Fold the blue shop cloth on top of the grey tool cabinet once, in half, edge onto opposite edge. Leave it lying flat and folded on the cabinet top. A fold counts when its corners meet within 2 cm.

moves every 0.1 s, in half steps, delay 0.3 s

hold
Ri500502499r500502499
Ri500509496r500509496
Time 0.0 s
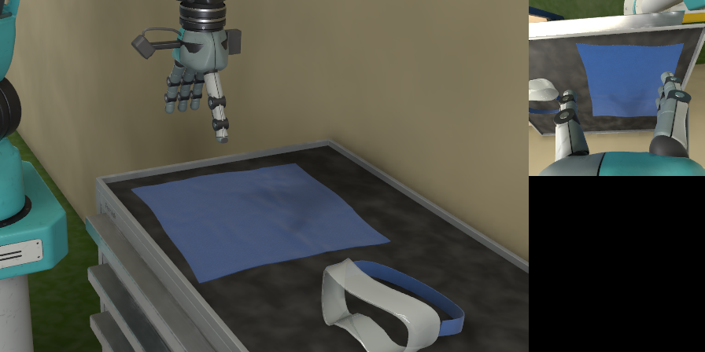C524 R483600504500600500452500588106t500436622i519562623m500562623r481562623

Ri500512494r500512494
Ri500520488r500520488
hold
Ri500512491r500512491
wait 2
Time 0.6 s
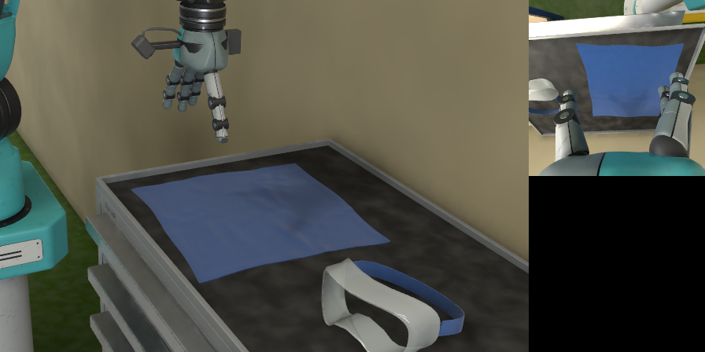C524 R483600503500600500452500588106t500436622i519571619m500562623r481571619

R504502500
R522512494t500504500i500501499m500496500r500501499
R541524489502502502500t500507500m500493500
R551534484502504502500t500510500m500490500
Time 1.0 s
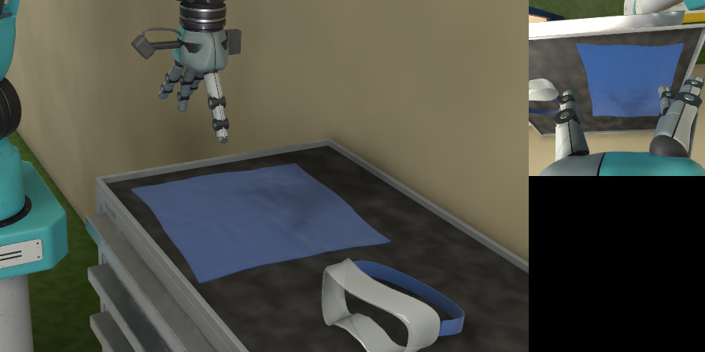C524 R483600503500600500452500588106t500436622i519585609m500562623r481585609

R553536484502504500500t500511500m500490500
R557540486502504500500t500510499m500489499
R559544486t500508499m500489499
R557546484500502500500t500506500m500489500
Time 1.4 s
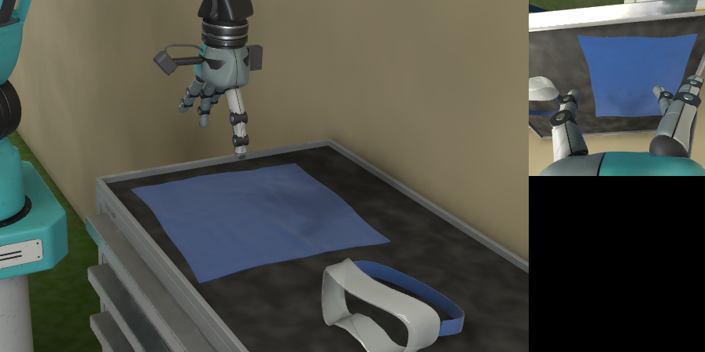C524 R491605501499600501454499589095t500444622i519585610m500554624r481585610

R553546484500502500500t500506500m500490500
R551546486500504500500t500506500m500489500
R549546488t500508500m500488500
R545548489t500509500m500488500
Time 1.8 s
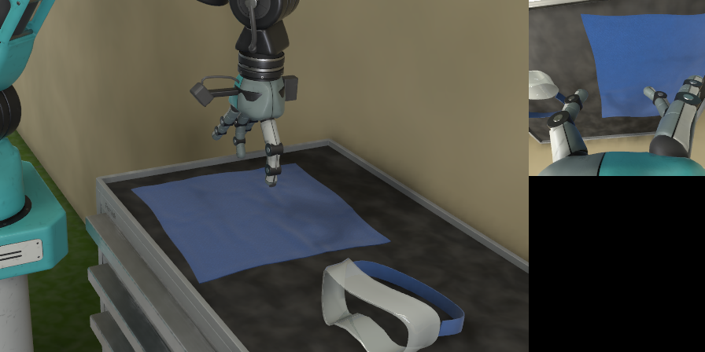C524 R502613498499600502455498589076t500452622i519585610m500543623r481585610

R539550489t500509500m500488500
R529546492t500508500m500488500
R522538494t500508500m500493500
R512522495t500507500m500495500
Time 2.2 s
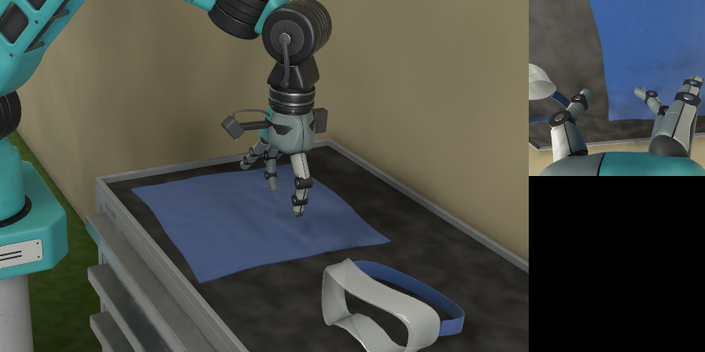C524 R512623496499600502457498590056t500459622i519585610m500530623r481585610

R504510498500502500500t500508500m500496500
Rt500510500
Rt500512500
Rt500504499m500495499
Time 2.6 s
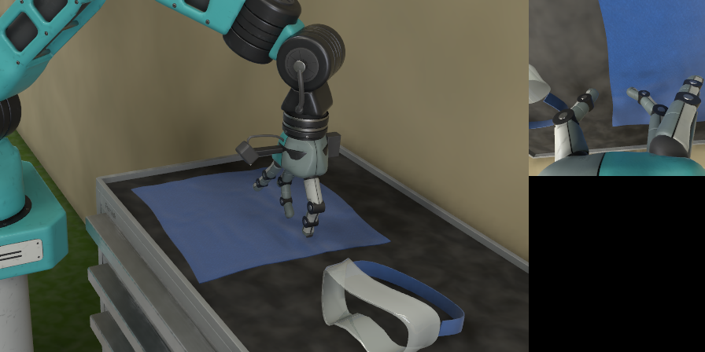C524 R517631494499600502457498590037t500468622i519585610m500519623r481585610

Rt500512496i500499500m500481493r500499500
R500502500t500503499i500501499m500501500r500501499
R498518500t500503500m500499500
R496536500t500501501i500502498m500510503r500502498
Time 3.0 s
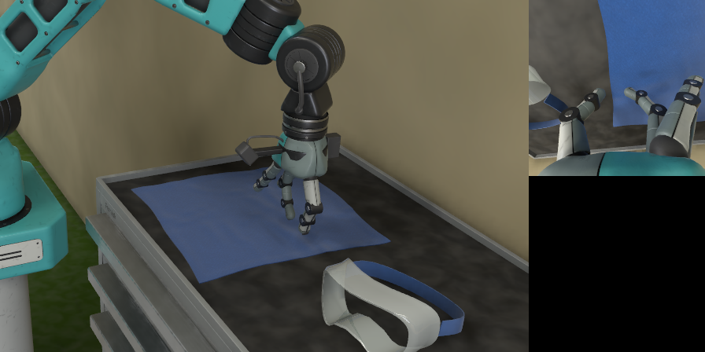C524 R517631494499600502458498591025t500477622i519585610m500516623r481585610

R498544500i500503497r500503497
R500542500i500503497r500503497
R500534500
R500526500
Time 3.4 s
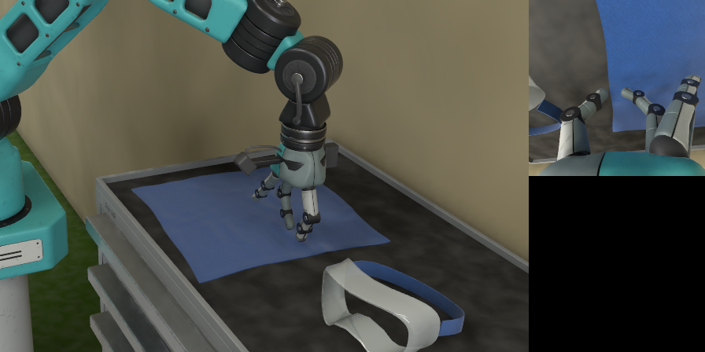C524 R516636494499600502457498590018t500481621i519583611m500513622r481583611

R500516500
hold
hold
hold
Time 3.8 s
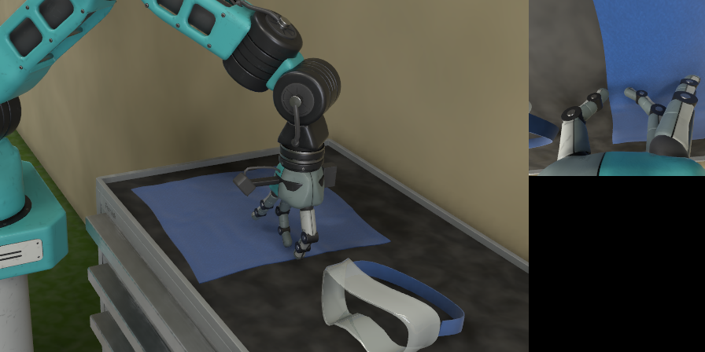C524 R516643494499600502457498590020t500482621i519583611m500517623r481583611

R500502500
hold
R500504500
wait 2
Rt500502500m500497500
Rt500504500m500495500
hold
Rm500495500
Rt500504500m500495500
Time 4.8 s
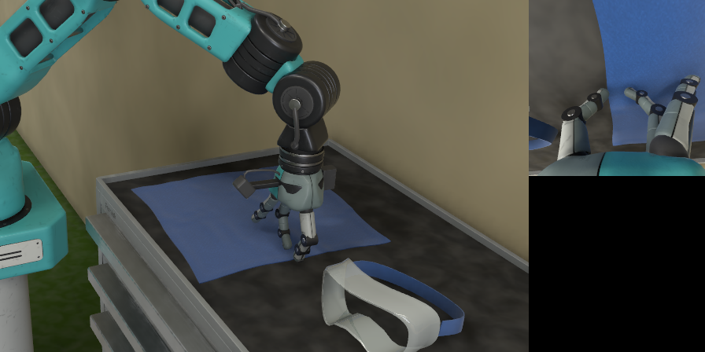C524 R516643494499600502457498590019t500482621i519583611m500516623r481583611

Rm500495500
Rt500504500m500495500
Rt500504500m500495500
Rt500504500m500495500
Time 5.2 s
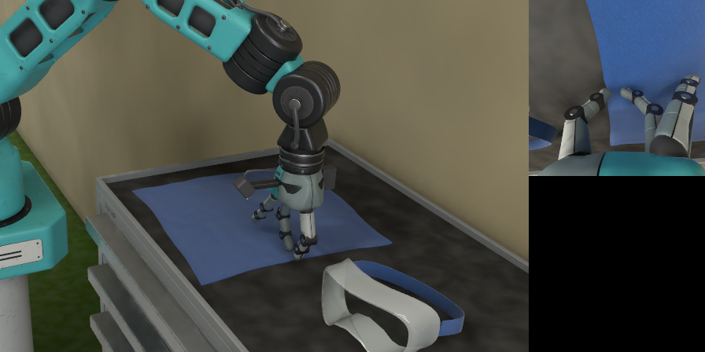C524 R516643494499600502457498590010t500485621i519583611m500511623r481583611

Rt500504500m500495500
Rt500504500m500495500
Rt500504500m500495500
Rt500505500m500495500
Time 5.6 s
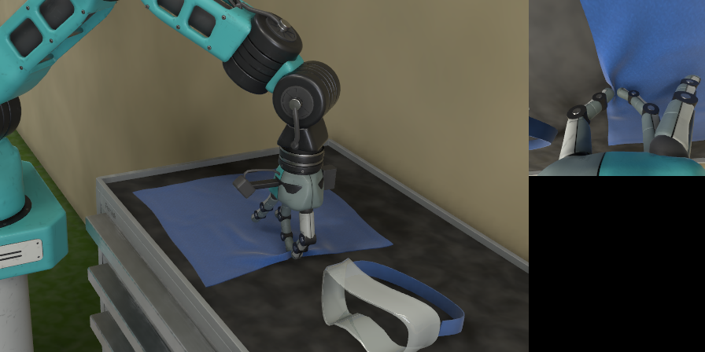C524 R516643494499600502457498590002t500489621i519583611m500506623r481583611

Rm500499500
Rt500503499m500497499
Rt500506497i500502498m500491496r500502498
Rt500507497i500499500m500489495r500499500
Ri500498502r500498502
Ri500498502r500498502
Ri500499501r500499501
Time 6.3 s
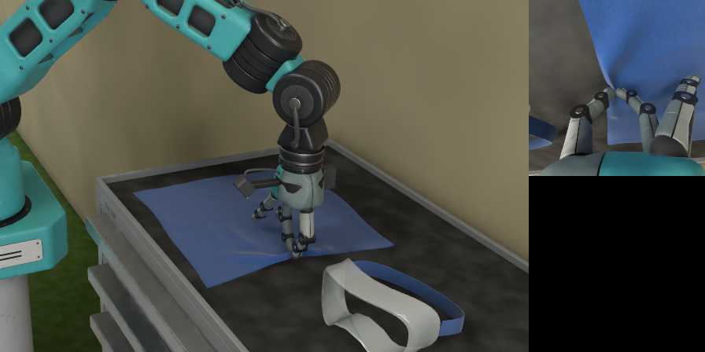C524 R516643494499600502457498590000t500490623i519583611m500505624r481583611

hold
Ri500499501r500499501
hold
R498498502
R498484504
R497470508
R495462512
R491460519
R488462525
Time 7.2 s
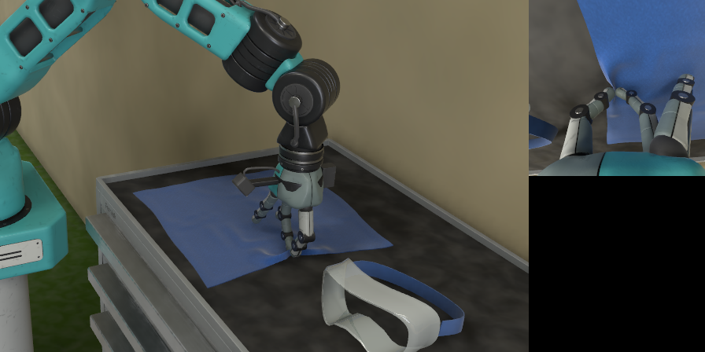C524 R516642494499600502457498590000t500490622i519579615m500504624r481579615

R488472523
R495486512
hold
hold
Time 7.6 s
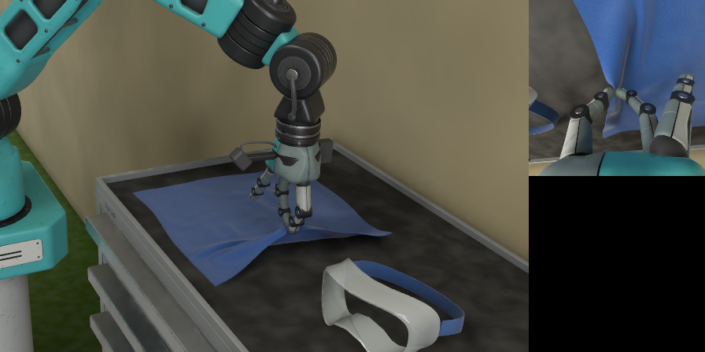C524 R514634498499600502457498590000t500490622i519579615m500504624r481579615

hold
hold
R489490519
R479482540500498500500
R470482556
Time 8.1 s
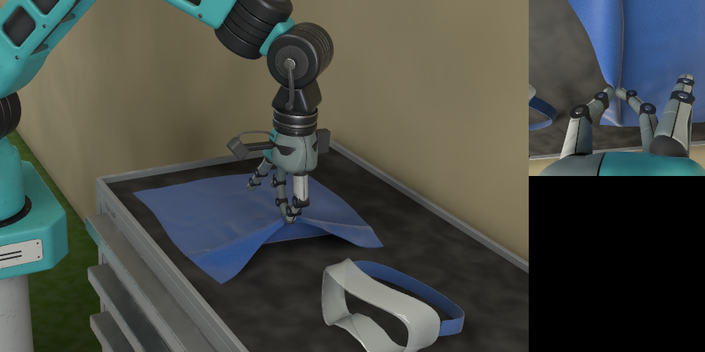C524 R514632500499600502457498590000t500490622i519579615m500504624r481579615

R469492563
R465496569
R465502571
R463506573
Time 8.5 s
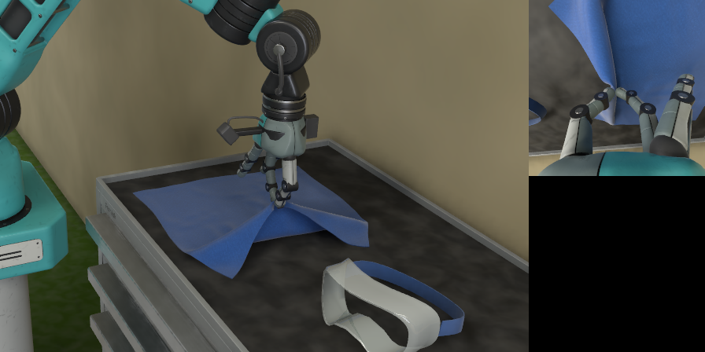C524 R509629508499600502457498590000t500490622i519579615m500504624r481579615

R463510573
R465516571
R469522565
R470526558
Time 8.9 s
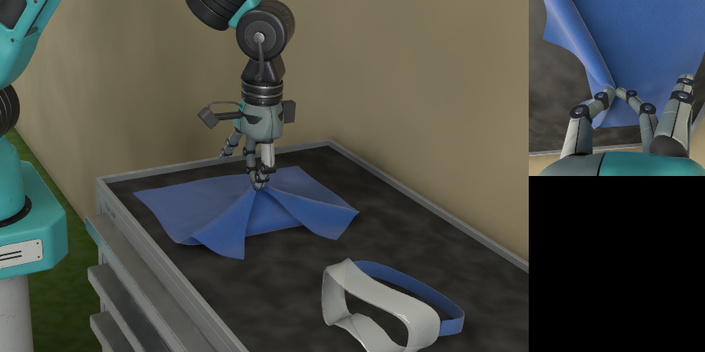C524 R502630523499600502457498590000t500490622i519579615m500504624r481579615

R474524554
R478524548
R481524540
R484522531
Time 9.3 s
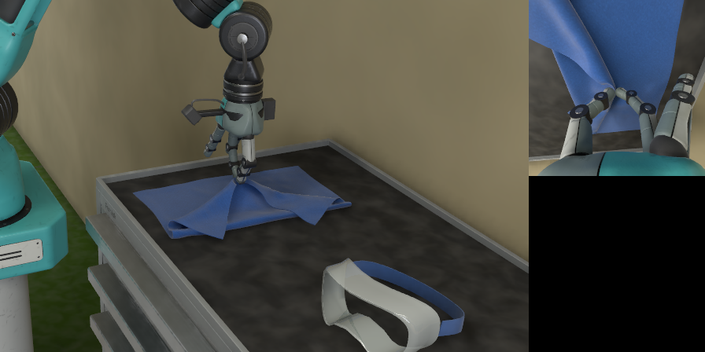C524 R495634537499600502457498590000t500490622i519579615m500504624r481579615

R488520525
R491512515
hold
hold
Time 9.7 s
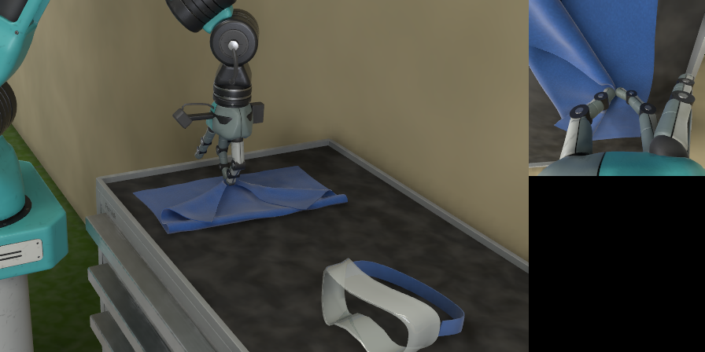C524 R491639545499600502457498590000t500490622i519579615m500504624r481579615

hold
hold
R498502506
R495506510
R493506513
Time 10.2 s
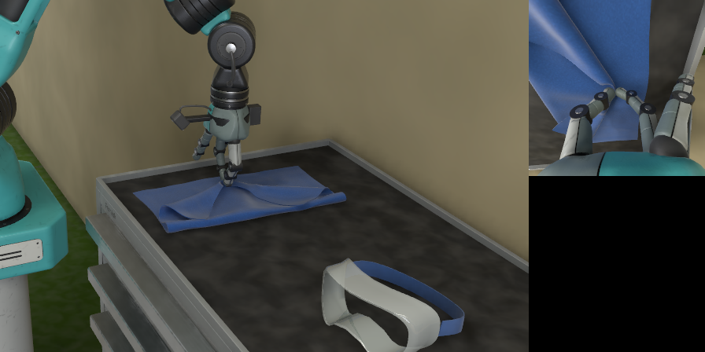C524 R491640546499600502457498590000t500490622i519579615m500504624r481579615

R493504513
R495504514
R495504512
R496504506
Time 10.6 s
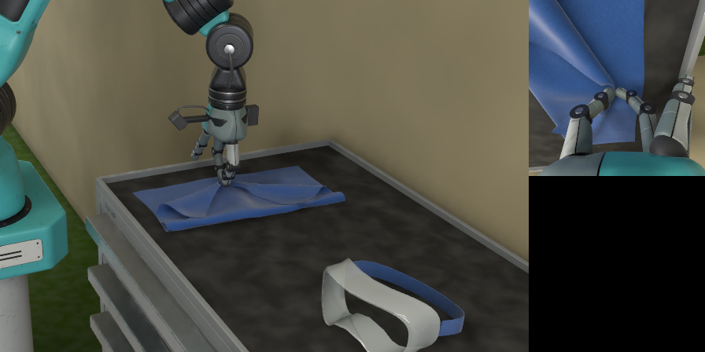C524 R490641548499600502457498590000t500490622i519579615m500504624r481579615

Rm500490496
Rt500504498i500502499m500495497r500502499
Rt500499499i500504497m500503499r500504497
Rt500495499m500509499
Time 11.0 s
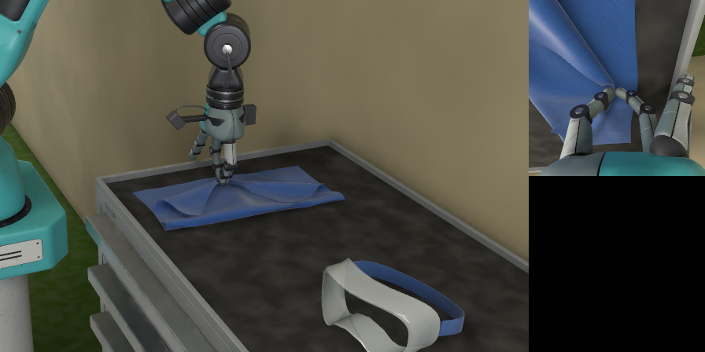C524 R489642550499600502457498590000t500490622i519579615m500504624r481579615

Rm500510500
Rt500495500i500503497m500508500r500503497
Ri500503497m500504500r500503497
Ri500503497m500501500r500503497
Ri500502498r500502498
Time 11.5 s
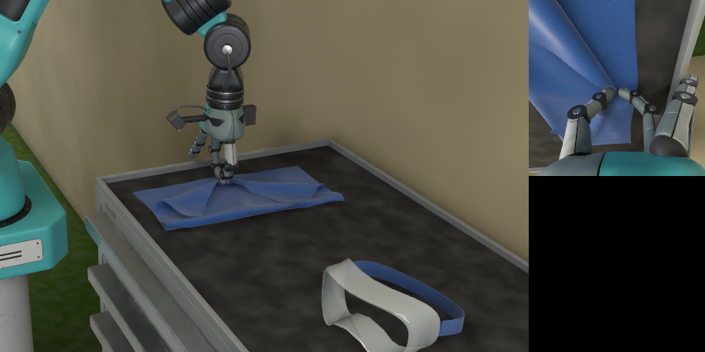C524 R489642550499600502457498590008t500487622i519582612m500510623r481582612

Ri500502498r500502498
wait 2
R500484500t500497500m500503500
R502470500t500494500m500506500
R512466495508500503500
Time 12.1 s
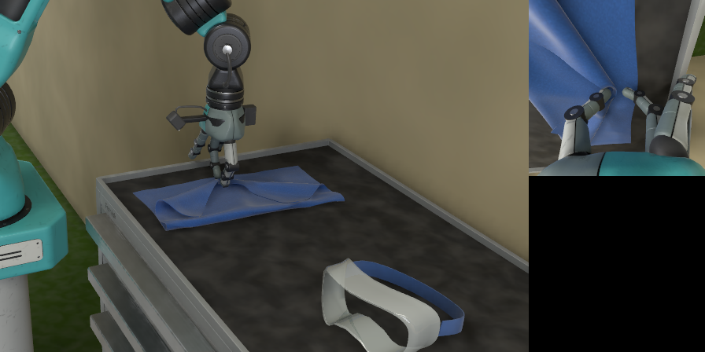C524 R489642550499600502457498590015t500485622i519580614m500514623r481580614

R525470488515500507500t500496500
R543478479519500509500
R554486476521500508500
R562494471521500510500
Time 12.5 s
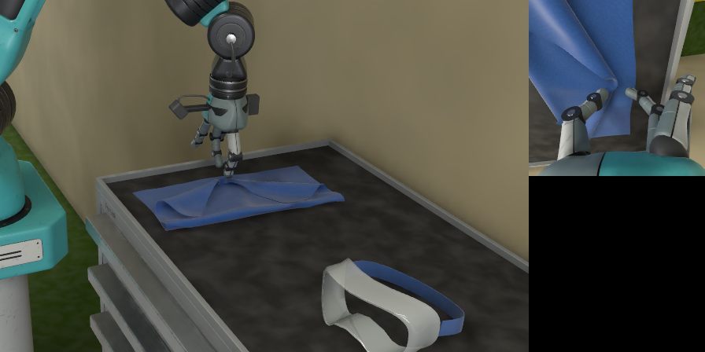C524 R490637550498600504457496590022t500481622i519580614m500518623r481580614

R564498471519500509500
R562500471517500509500
R558502472515500507500
R554506474
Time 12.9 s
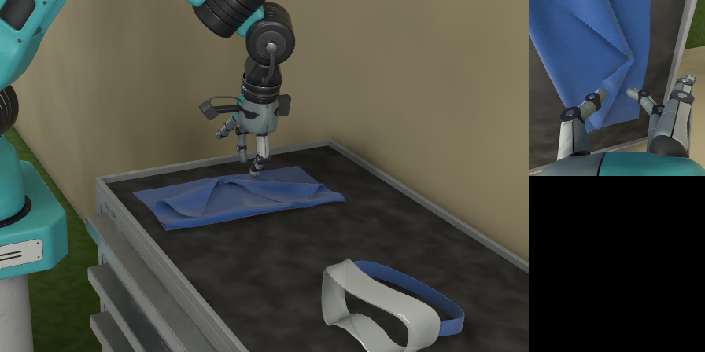C524 R502634544490598520458478588026t500479622i519580614m500520623r481580614

R547510478
R529518488
R514526497
R504526506
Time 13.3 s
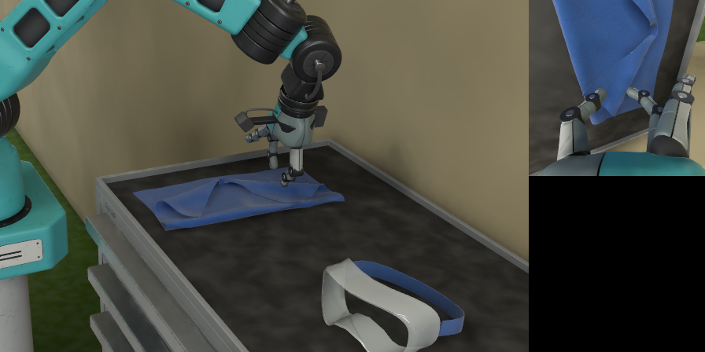C524 R514634539487595527459470586026t500479622i519580614m500520623r481580614

R501524512
R499514516
R500506520
R502500524
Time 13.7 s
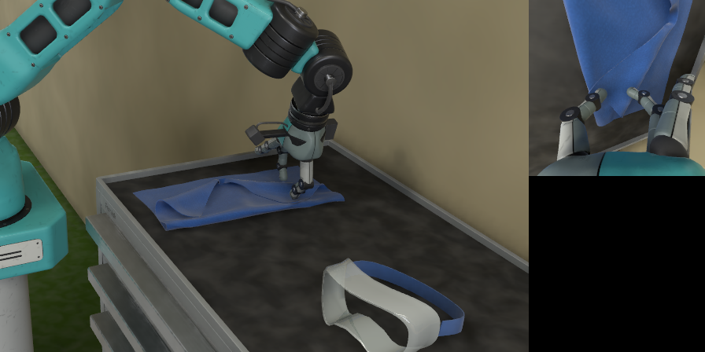C524 R516639538487595527459470586026t500479622i519580614m500520623r481580614

R502500530
R501500534
R501500538
R501500542
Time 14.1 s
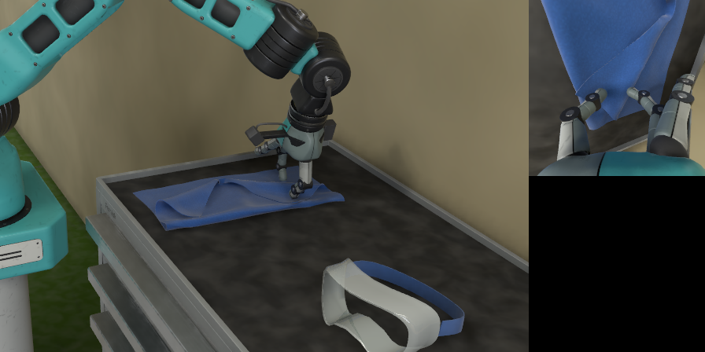C524 R516640542487595527459470586026t500479622i519580614m500520623r481580614

R501500544
R501500544
R501500544
R501500544
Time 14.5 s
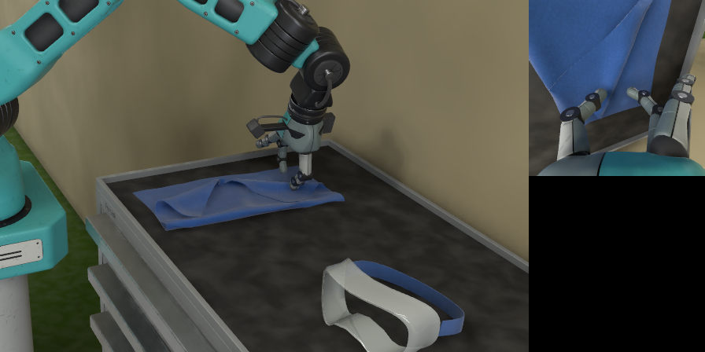C524 R517641550487595527459470586026t500479622i519580614m500520623r481580614

R501500546
R501498546
R501498546
R501498546
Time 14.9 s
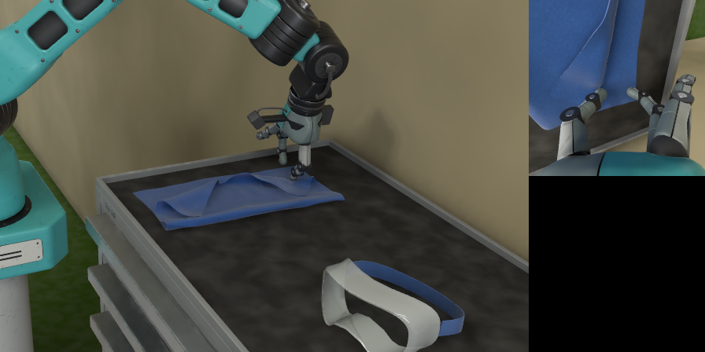C524 R517640560487595527459470586026t500479622i519580614m500520623r481580614

R497496544
R493486537
R490474529
R491464517
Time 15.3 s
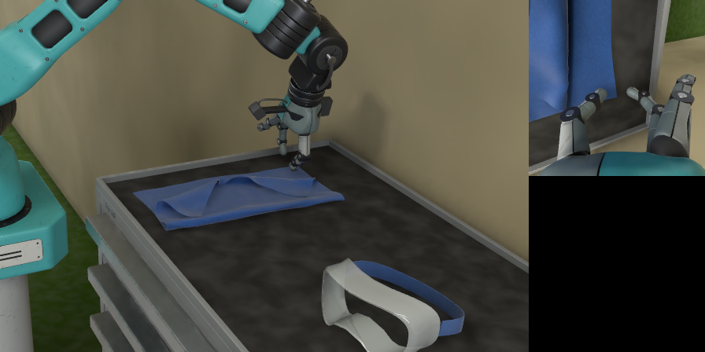C524 R517640570487595527459470586026t500479622i519580614m500520623r481580614

R496462506
R500474500
R500492500
hold
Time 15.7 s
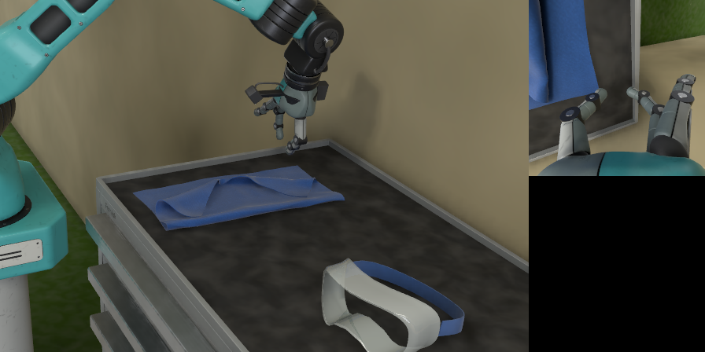C524 R516634575487595527459470586026t500479622i519580614m500520623r481580614

hold
R491502487
R480504473
R473504460
R468504454
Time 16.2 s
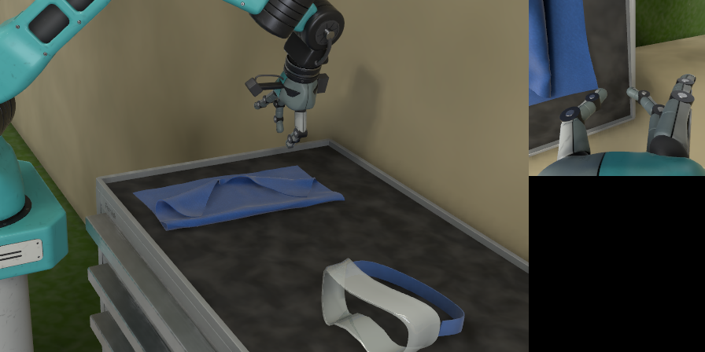C524 R516632575487595527459470586026t500479622i519580614m500520623r481580614

R460506443
R453504435
R448502426
R446500422500498502500
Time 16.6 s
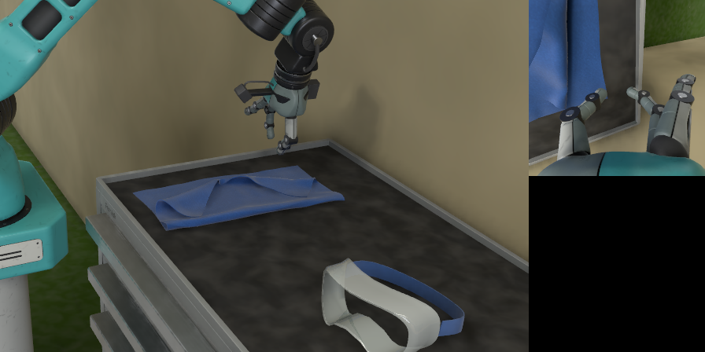C524 R511633568487595528459470586026t500479622i519580614m500520623r481580614

R444500422
R446500424500500500500
R448500428
R451500430
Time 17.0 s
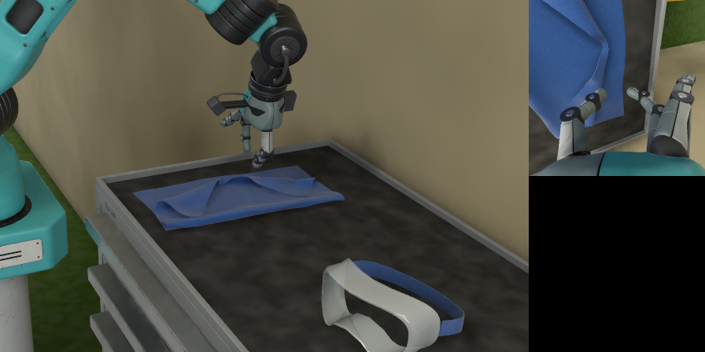C524 R500634553487595528459469586026t500479622i519580614m500520623r481580614

R455500433
R457502437
R460504443
R464506451
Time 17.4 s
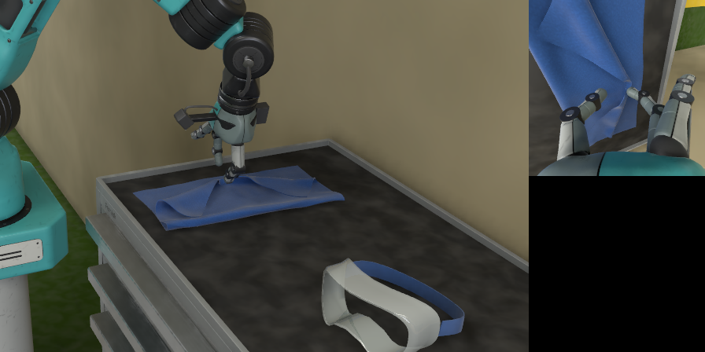C524 R489634538487595528459469586026t500479622i519580614m500520623r481580614

R473514464
R482520479
R489526493
R494524502
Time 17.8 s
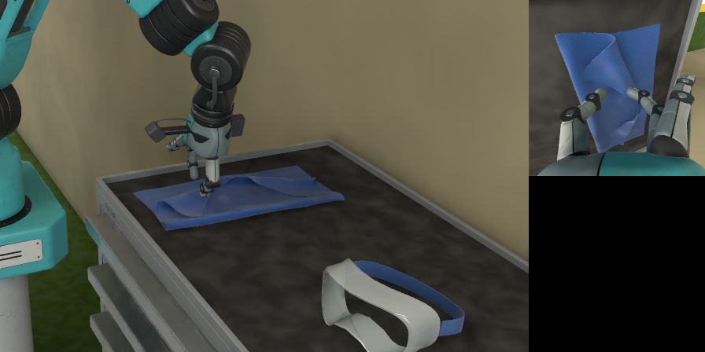C524 R480634525487595528459469586026t500479622i519580614m500520623r481580614

R491518509
R487510511
R481504515
R479502520
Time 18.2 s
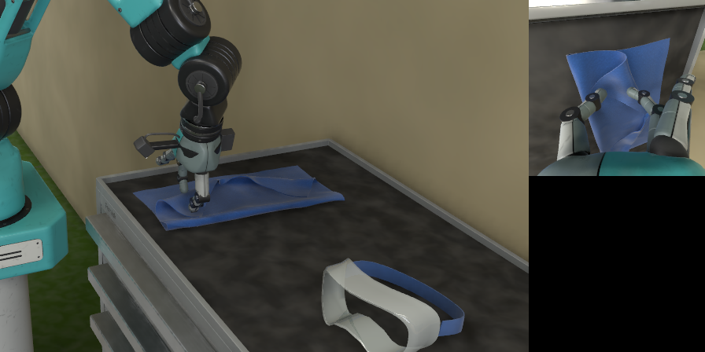C524 R478639523487595528458469586026t500479622i519580614m500520623r481580614

R474500522
R470500524
R466500527
R466500529
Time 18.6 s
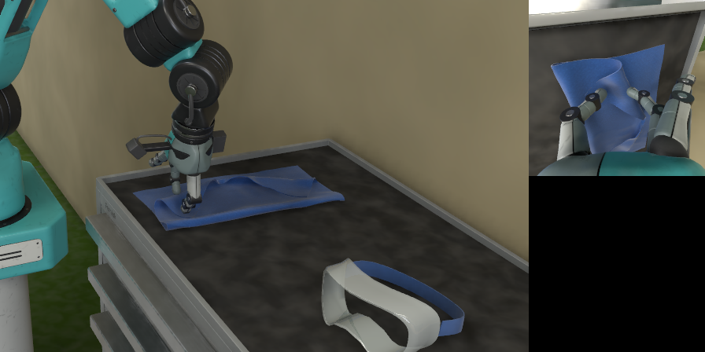C524 R474641526487595527458469586026t500479622i519580614m500520623r481580614

R466500529
R464500531
R464500529
R462498529
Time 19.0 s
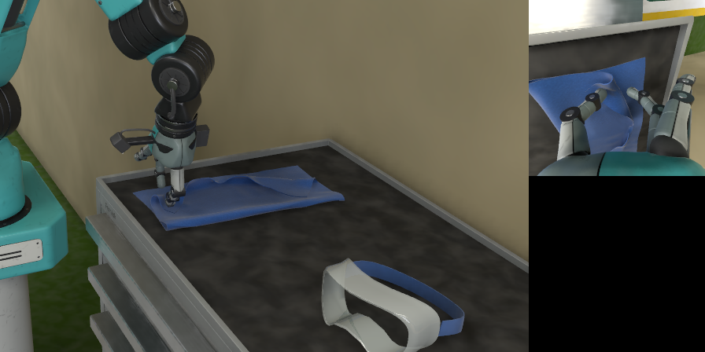C524 R467641532487595527458470586026t500479622i519580614m500520623r481580614

R464498531
R466494533
R474486530
R482474525
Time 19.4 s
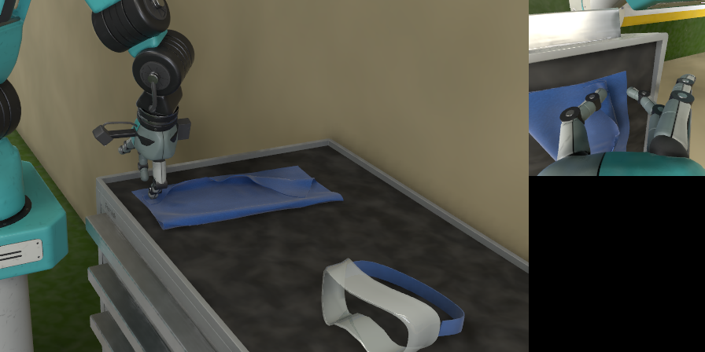C524 R461640537487595527458470586026t500479622i519580614m500520623r481580614

R491464517
R497462508
R500474502
hold
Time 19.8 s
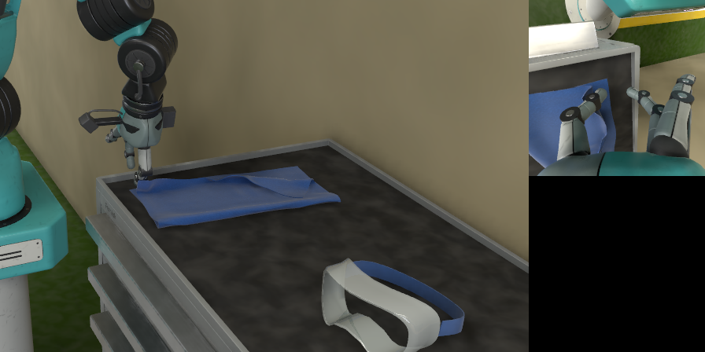C524 R454637544487595527458470586026t500479622i519580614m500520623r481580614

hold
hold
R516502501
R534504501
